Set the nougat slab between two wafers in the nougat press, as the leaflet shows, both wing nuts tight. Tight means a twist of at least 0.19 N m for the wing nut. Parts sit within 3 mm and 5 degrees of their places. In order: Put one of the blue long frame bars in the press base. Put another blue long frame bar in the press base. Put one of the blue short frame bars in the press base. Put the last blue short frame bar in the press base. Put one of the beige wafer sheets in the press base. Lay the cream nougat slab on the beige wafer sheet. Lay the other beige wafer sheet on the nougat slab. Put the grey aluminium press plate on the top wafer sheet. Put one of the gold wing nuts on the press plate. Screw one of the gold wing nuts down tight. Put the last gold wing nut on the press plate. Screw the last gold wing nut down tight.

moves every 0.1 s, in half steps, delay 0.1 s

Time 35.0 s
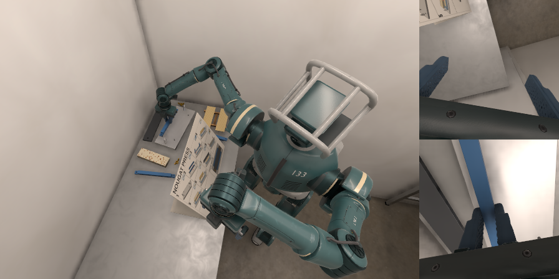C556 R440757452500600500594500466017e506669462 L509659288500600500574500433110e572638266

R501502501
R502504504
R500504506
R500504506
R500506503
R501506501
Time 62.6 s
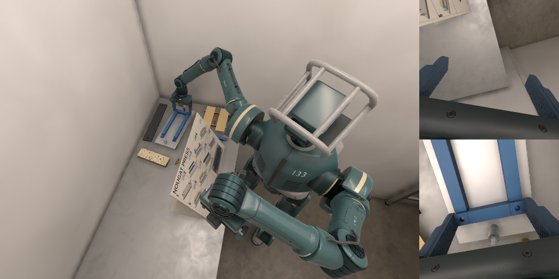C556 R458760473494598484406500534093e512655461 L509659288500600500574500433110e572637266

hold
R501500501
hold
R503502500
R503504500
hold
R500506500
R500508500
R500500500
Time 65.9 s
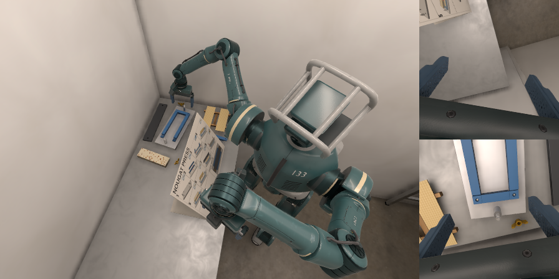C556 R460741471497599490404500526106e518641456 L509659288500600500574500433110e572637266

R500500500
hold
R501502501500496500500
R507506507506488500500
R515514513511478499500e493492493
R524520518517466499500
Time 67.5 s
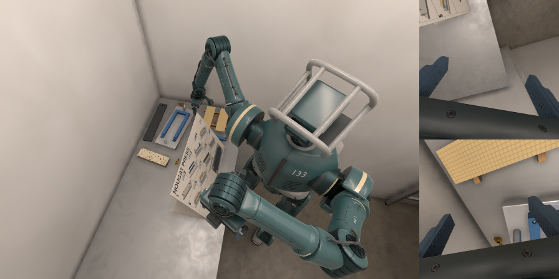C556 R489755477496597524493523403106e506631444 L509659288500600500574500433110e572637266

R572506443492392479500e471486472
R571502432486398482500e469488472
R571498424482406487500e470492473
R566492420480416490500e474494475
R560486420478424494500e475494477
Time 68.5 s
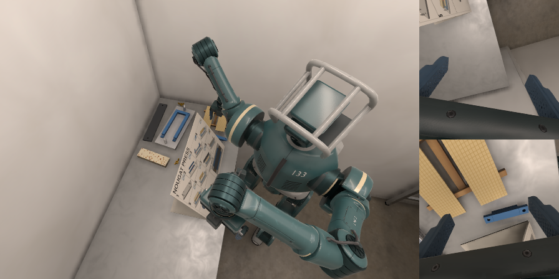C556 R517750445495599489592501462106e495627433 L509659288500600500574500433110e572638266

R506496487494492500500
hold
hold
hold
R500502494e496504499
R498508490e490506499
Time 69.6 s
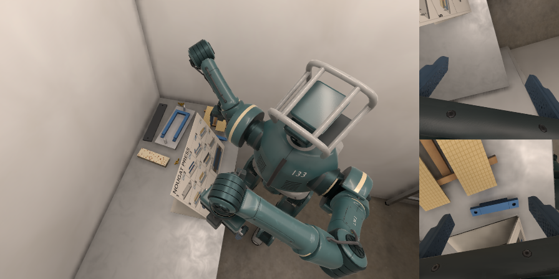C556 R516754438495599487594500465106e490631434 L509659288500600500574500433110e572637266

R496528480
R496528480
R495528482
R495528485
R496528486
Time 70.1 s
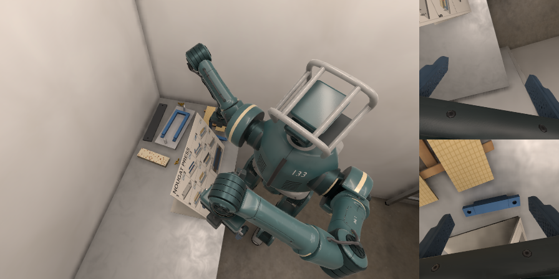C556 R515761433495599487594500465106e488638438 L509659288500600500574500433110e572637266

R495526488
R497522492
R497516495
R497512497
hold
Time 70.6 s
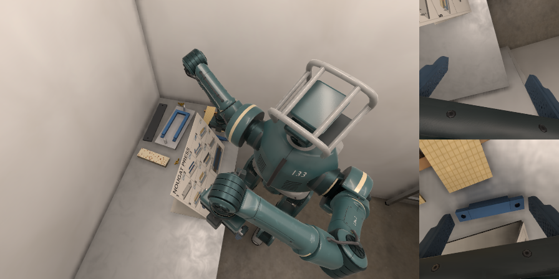C556 R514766431495599487594500465106e484644440 L509659288500600500574500433110e572637266

hold
hold
R501500499501500499494
R503502497501500499460
R503502497500500500460
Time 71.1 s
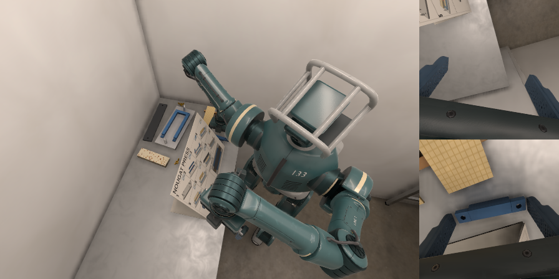C556 R514767430496599487594499465094e484645440 L509659288500600500574500433110e572637266

R501502499500500500460
R500502500500500500490
R500502500500500500490
R500502500500500500490
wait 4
R501492501
R500480503
R498466514
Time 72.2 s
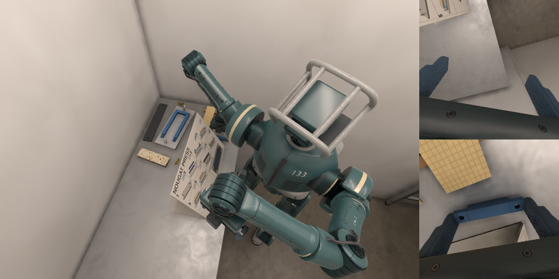C556 R514766430496599487594499465093e485643439 L509659288500600500574500433110e572637266

R493458526
R487458539
R482464548
R472470553
R462476549
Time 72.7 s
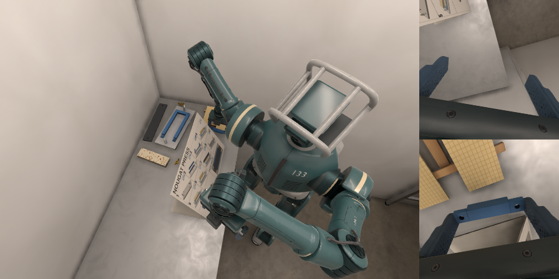C556 R511756439496599488594500465093e491631434 L509659288500600500574500433110e572637266

R451482537
R445486526
R439488515
R435490510
R432494507
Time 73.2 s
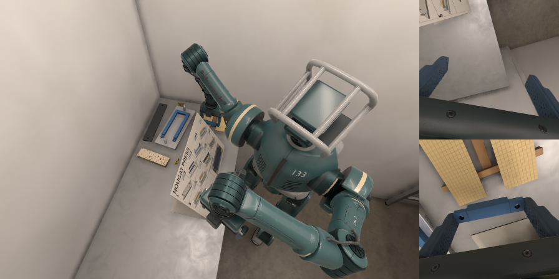C556 R497752447496599487594499465093e484630424 L509659288500600500574500433110e572637266

R432496507
R434496505500500503500
R434496505
R436496502
R435496498
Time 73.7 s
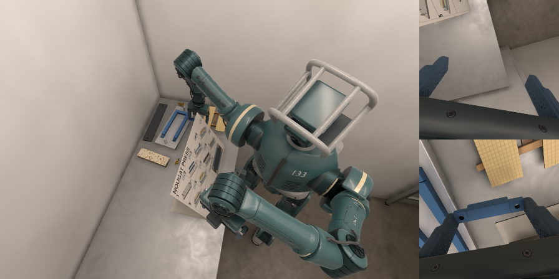C556 R480751448495599488594500465093e478631417 L509659288500600500574500433110e572637266

R435498495
R434500493
R437502484
R441504477
R443504471e480512469
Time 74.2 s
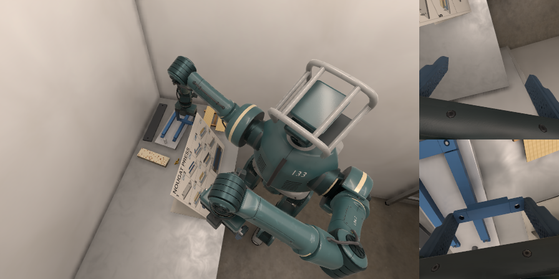C556 R463751445495599488594500465093e473634411 L509659288500600500574500433110e572637266

R446504468
R447504464
R448502462
R452502458
R455502455
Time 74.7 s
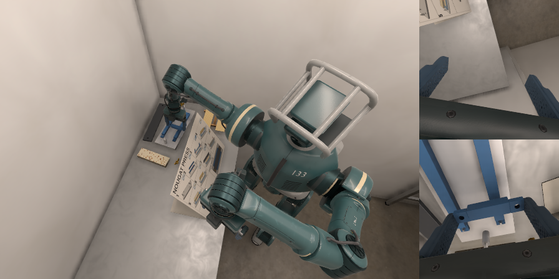C556 R448752435495599488594500465093e470636403 L509659288500600500574500433110e572637266

R462504458
R470506465
R477506474
R482502481
R490500491
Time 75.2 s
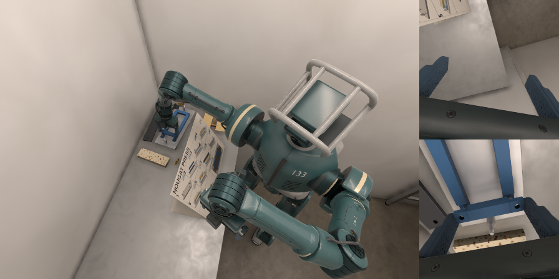C556 R441753426495599488594500465093e468637397 L509659288500600500574500433110e572637266

hold
hold
R500504500
R500506500
R500510500
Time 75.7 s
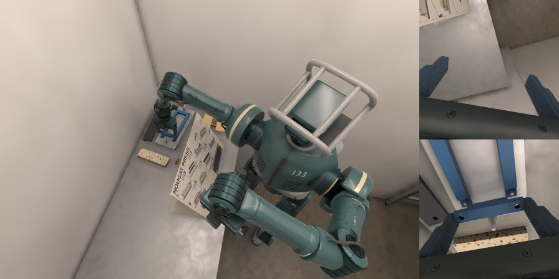C556 R440754426495599488594500465093e468637397 L509659288500600500574500433110e572637266

R500512500
R499514499
R497516500
R500516500
R500514500
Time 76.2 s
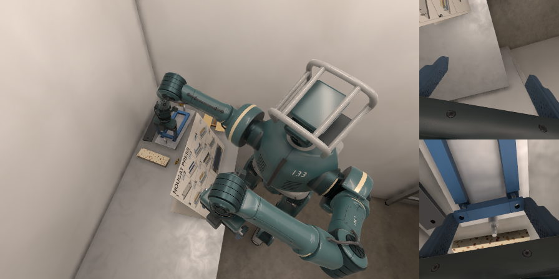C556 R440757426495599488594500465093e466640399 L509659288500600500574500433110e572637266

R499508499500498500500
R497506500
hold
hold
hold
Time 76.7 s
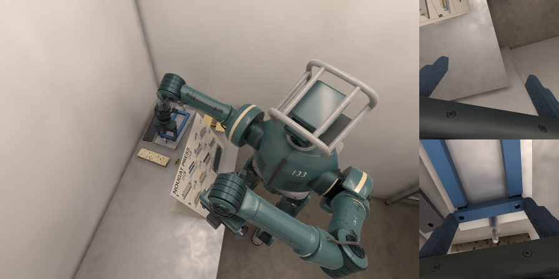C556 R440759426495599487594500466093e466641400 L509659288500600500574500433110e572637266

R503500500500502500500
R504502501
R504502504
R504500504
hold
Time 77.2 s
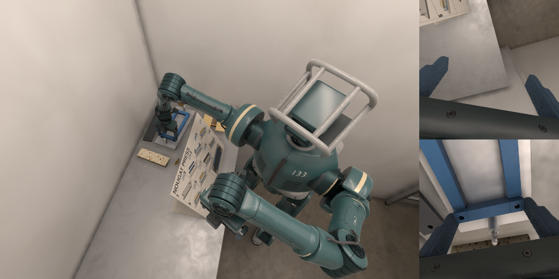C556 R441759426495599487594500465093e466641401 L509659288500600500574500433110e572637266

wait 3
R497500500
hold
hold
R499500499
R499502499
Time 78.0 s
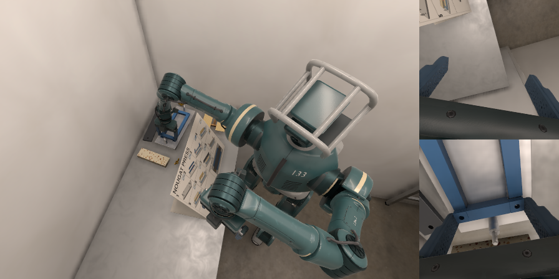C556 R440759426495599488594500465093e466641400 L509659288500600500574500433110e572637266

R500504500
R501506501
R501508501
R500500500
hold
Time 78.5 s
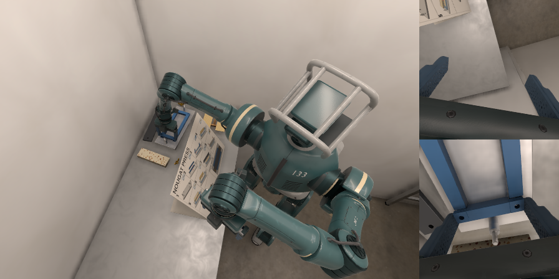C556 R440759426495599488594500465093e466641401 L509659288500600500574500433110e572637266

hold
hold
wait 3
R503502500
hold
hold
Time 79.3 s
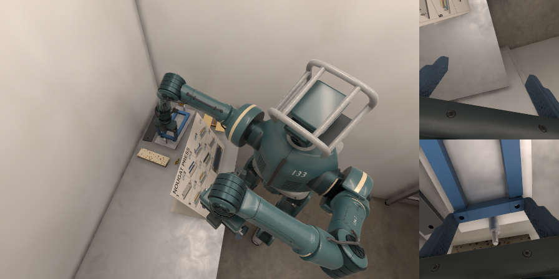C556 R440759426495599488594500465093e466641401 L509659288500600500574500433110e572637266

hold
R500504500
hold
hold
R500502500
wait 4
R500504500
hold
hold
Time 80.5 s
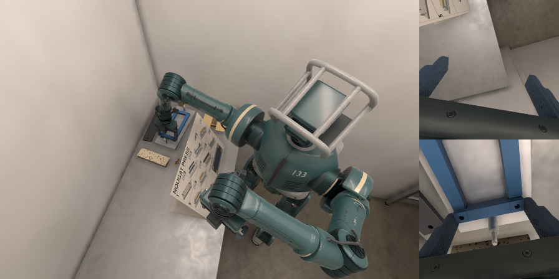C556 R441759426495599488594500465093e466641401 L509659288500600500574500433110e572637266

hold
hold
R501502501
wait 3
R501504501
hold
hold
R501502501
hold
hold
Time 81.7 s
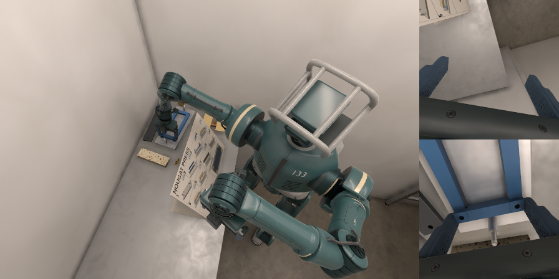C556 R441759426495599488594501465093e466641401 L509659288500600500574500433110e572637266

hold
hold
R501504501
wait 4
R500500500
R500500500501500499514
R500502500501500499508
hold
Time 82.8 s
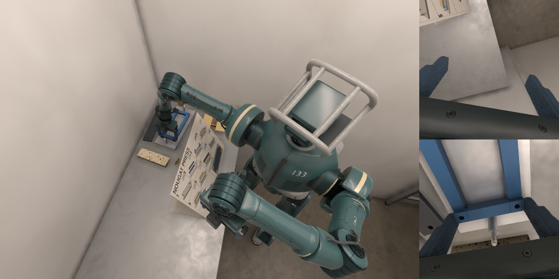C556 R441760426495599488594500465100e466641401 L509659288500600500574500433110e572637266

hold
hold
hold
R500490503
R500478503500500500494
R499468501
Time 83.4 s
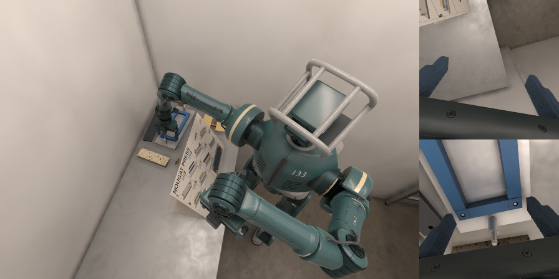C556 R441758427495599488594500465101e467640400 L509659288500600500574500433110e572637266

R499462501500500500472
R503456511
R507454519
R508462524
R507472522
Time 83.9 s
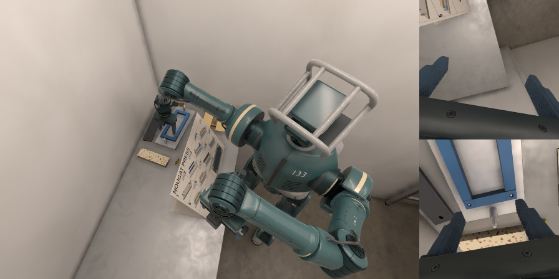C556 R442747430495599488594500465073e470634397 L509659288500600500574500433110e572637266

R505482518
R503488511500498500500
R502494507
hold
hold
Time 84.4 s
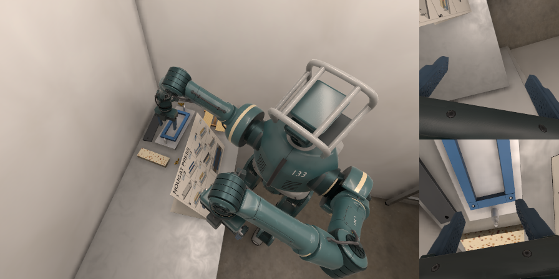C556 R443744433495599488594500466073e471632398 L509659288500600500574500433110e572637266

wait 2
R504502504501498499500
R512502511504492496500
R522502520508486494500
R531502528511482491500
R540502536513476488500e503496505
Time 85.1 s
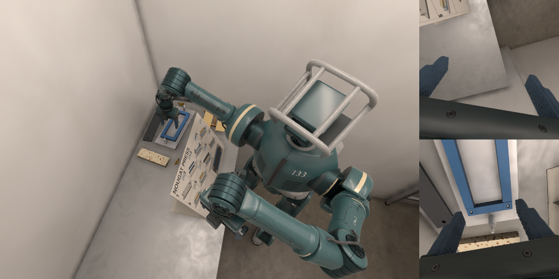C556 R447744436501600493597498474073e471633397 L509659288500600500574500433110e572637266

R545500543515470486500
R551498548516464485500e506494514
R557498556519458482500e508494515
R560494559520452480500
R561492564519446479500e506494514
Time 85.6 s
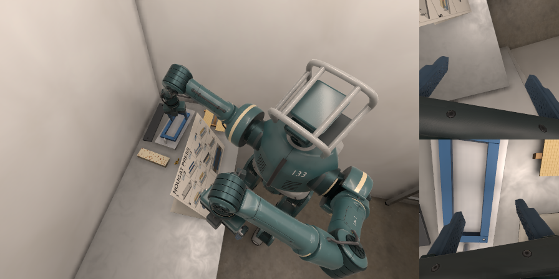C556 R462744451515598514598483512073e472632401 L509659288500600500574500433110e572638266

R561488567517442475500e508494518
R559488566514438472500e510494519
R556486566512432471500
R550486561510428471500e508496518
R546488557508426470500
